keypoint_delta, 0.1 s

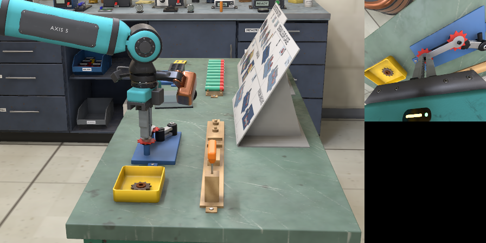R -97 483 1318, -1 100 0, 33 0 94, 6. Camera 556, 0 33 94, 100 1 0

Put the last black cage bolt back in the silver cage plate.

R501501501488500486512501511
